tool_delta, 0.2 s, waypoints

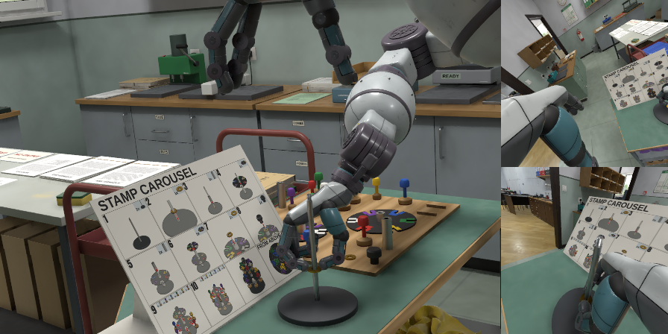R 66 512 1190, -5 91 -41, -99 0 12, 8, tips 24 36 134, 26 75 136, 9 54 85. L 32 101 816, 0 100 0, 93 0 -37, 119, tips 21 14 152, 30 -130 154, 6 -130 154. Base. Camera 590, -2 25 97, 100 10 0

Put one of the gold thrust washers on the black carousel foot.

R484500537500500500492t500504498i500497498m500500500 L501500500500500500500 B500500500
